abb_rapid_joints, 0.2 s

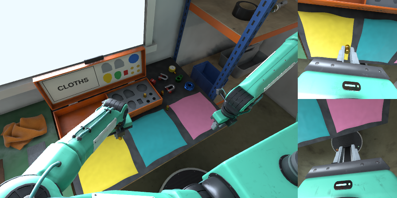R joints 137 20 -118 141 -63 54 -79, 296 -65 169, 0 0 -100, -1 -100 0, 27. L joints -28 127 17 125 110 -60 44, 446 360 137, 1 1 -100, 0 -100 -1, 17. Torso joints 556. Base. Camera 120 413 842, 52 -30 -80, -42 -90 6
T_ROB_R: MoveAbsJ [136.8,20.1,-117.7,140.6,-63.5,53.6,-79.0], vmax, fine, tool0;
T_ROB_R: g_MoveTo 27.1;
T_ROB_L: MoveAbsJ [-27.5,127.1,16.6,124.8,109.9,-60.0,43.8], vmax, fine, tool0;
T_ROB_L: g_MoveTo 17.1;
Set_torso [555.8];
Set_base [0.0,0.0,0.0];

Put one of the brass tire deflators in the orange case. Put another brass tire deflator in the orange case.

T_ROB_R: MoveAbsJ [136.8,20.2,-117.7,140.8,-63.6,53.5,-78.9], vmax, fine, tool0;
T_ROB_L: MoveAbsJ [-27.2,126.9,16.5,125.0,109.7,-59.9,43.9], vmax, fine, tool0;
T_ROB_L: g_MoveTo 14.4;
Set_base [39.5,-3.6,-5.1];
